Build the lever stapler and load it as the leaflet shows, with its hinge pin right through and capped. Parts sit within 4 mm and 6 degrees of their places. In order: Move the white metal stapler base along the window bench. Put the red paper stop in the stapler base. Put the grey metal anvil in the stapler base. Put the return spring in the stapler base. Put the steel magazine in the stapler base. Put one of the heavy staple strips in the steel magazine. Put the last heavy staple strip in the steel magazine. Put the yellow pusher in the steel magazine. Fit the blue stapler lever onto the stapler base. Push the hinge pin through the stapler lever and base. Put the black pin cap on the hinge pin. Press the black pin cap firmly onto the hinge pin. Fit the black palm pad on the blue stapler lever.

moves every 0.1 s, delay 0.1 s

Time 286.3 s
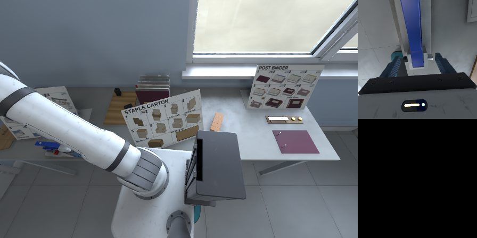C558 R365686317500600500504500600084e403544301 E415558

R501506499
R500504500
R500503500
hold
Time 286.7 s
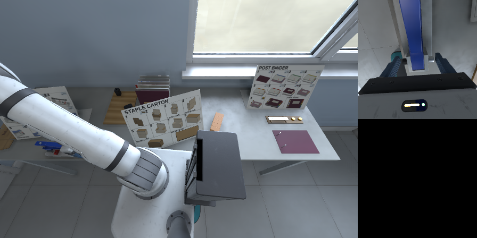C558 R366689317500600500504500600084e402545302 E415558

R500500500
hold
hold
R500500500500500500466
hold
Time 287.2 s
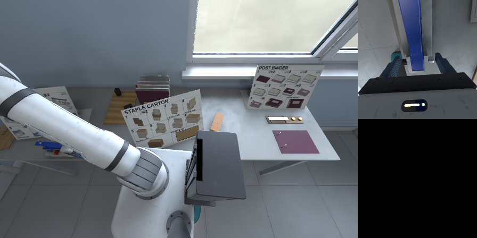C558 R365689317500600500504500600082e402545302 E415558

hold
hold
hold
hold
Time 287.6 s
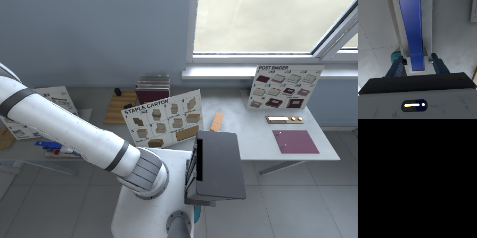C558 R365689317500600500504500600066e402545302 E415558

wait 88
R501500500500500500514
hold
hold
hold
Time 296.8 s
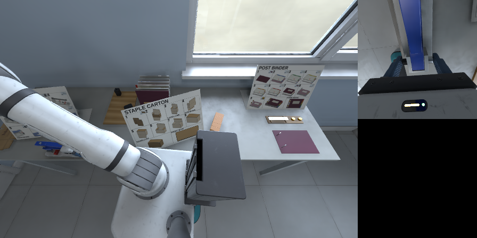C558 R366689317500600500504500600080e402545302 E415558

hold
hold
R500497500
R500493500
R501488500
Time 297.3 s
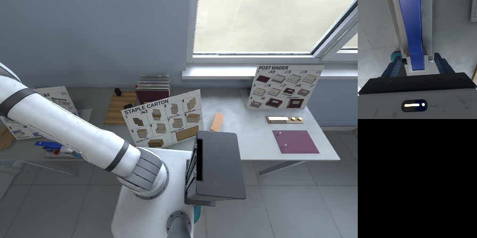C558 R366687317500600500504500600080e402544302 E415558

R501484500
R500483500
R500484500
R500488500
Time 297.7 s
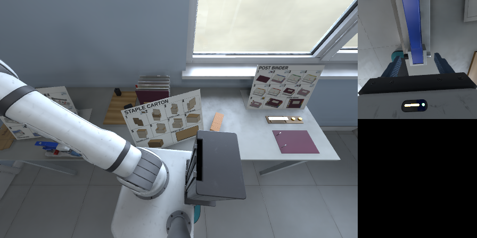C558 R366681317500600500504500600080e407540300 E415558

R500492500
hold
R500499500
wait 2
R503497504500503500503
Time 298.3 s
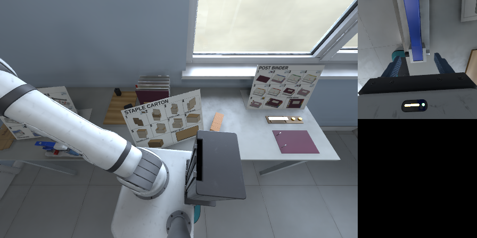C558 R366679317500600500504500600080e408539299 E415558

R507493509500506500497
R510489515500510500500
R512488519500514500493
R511490522501517501500
